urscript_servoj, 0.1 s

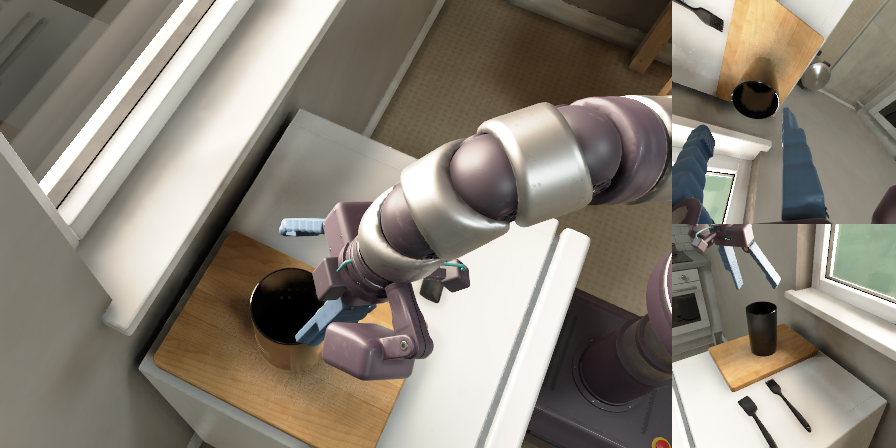R joints -23 23 -10 -1 6 32 6, 635 495 278, 25 21 -95, -62 78 1, 116. Torso joints 230. Camera 549 704 1039, 14 -41 -90, -90 -43 5
servoj([-0.4057, 0.4040, -0.1735, -0.0220, 0.1004, 0.5534, 0.1056])
rq_move(1)
set_torso([0.230])

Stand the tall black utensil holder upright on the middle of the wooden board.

servoj([-0.5096, 0.4010, -0.1098, -0.0289, 0.0652, 0.5732, 0.0742])
rq_move(0)
